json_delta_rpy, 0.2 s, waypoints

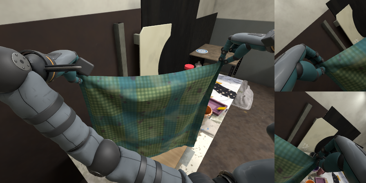R 390 26 603, 39 17 -90, 87 24 42, 0, tips 15 42 124, 24 48 125, 5 48 125, -10 43 56, -22 42 51. L 313 512 602, 47 0 -88, -88 0 -47, 0, tips 16 -44 123, 24 -55 125, 6 -53 124, -10 -43 56, -22 -42 51. Camera -48 347 803, 81 -2 -58, -5 -100 -3

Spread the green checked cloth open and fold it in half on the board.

{"right": {"position": {"x": 39.0, "y": 6.1, "z": -13.4}, "rotation": {"roll": -0.1, "pitch": -0.5, "yaw": 0.0}, "thumb": {"thumb_x": 2.2, "thumb_y": 18.3, "thumb_z": -6.9}, "index": {"index_x": -3.3, "index_y": -8.5, "index_z": -3.6}, "middle": {"middle_x": -0.1, "middle_y": -8.0, "middle_z": -4.1}, "ring": {"ring_x": -0.4, "ring_y": -0.4, "ring_z": 0.1}, "little": {"little_x": 0.6, "little_y": -0.8, "little_z": 0.6}}, "left": {"position": {"x": 37.3, "y": 8.2, "z": -13.4}, "rotation": {"roll": 0.4, "pitch": -1.1, "yaw": 0.0}, "thumb": {"thumb_x": 0.9, "thumb_y": -12.4, "thumb_z": -5.2}, "index": {"index_x": -1.9, "index_y": 8.6, "index_z": -3.2}, "middle": {"middle_x": -0.5, "middle_y": 4.4, "middle_z": -2.1}, "ring": {"ring_x": -0.2, "ring_y": -0.3, "ring_z": -0.2}, "little": {"little_x": 0.5, "little_y": 0.0, "little_z": 0.0}}}
